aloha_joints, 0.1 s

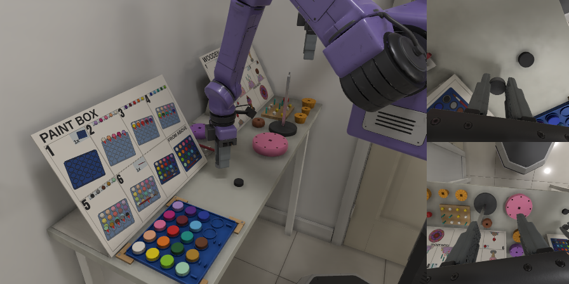R joints 137 43 63 122 -29 -96 67, 384 -127 1089, 0 0 -100, -50 87 0, 60. L joints 134 -5 2 116 12 -20 64, 429 216 840, 1 0 -100, -87 50 -1, 27. Torso joints 765. Base. Camera -70 778 1335, 60 -63 -50, -73 -69 0
[2.337, -0.088, 0.042, 2.029, 0.203, -0.347, 1.116, 0.28, 2.395, 0.758, 1.094, 2.134, -0.505, -1.673, 1.167, 0.64, 0.765, 0.000, 0.000, 0.000]

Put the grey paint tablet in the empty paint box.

[2.371, 0.018, -0.038, 2.147, 0.133, -0.257, 1.004, 0.23, 2.395, 0.757, 1.094, 2.134, -0.505, -1.673, 1.168, 0.64, 0.765, 0.000, 0.000, 0.000]
